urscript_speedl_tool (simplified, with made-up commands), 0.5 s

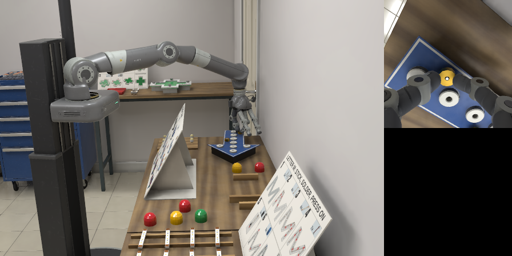R 222 629 2131, 1 100 -2, 51 -3 -86, 15, tips 0 -22 175, 30 113 167, 0 16 175, -30 113 167. Base. Camera 700, -1 28 96, 100 3 0

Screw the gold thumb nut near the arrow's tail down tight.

speedl(in_tool([-0.001, -0.001, -0.008, 0.00, -0.05, 1.35]), a=5)
rq_move(255)
set_thumb([0.000, 0.003, 0.001])
set_index([0.000, 0.003, -0.002])
set_middle([0.000, -0.003, 0.000])
set_ring([0.000, -0.002, 0.003])
set_base([0.000, 0.000, 0.000])
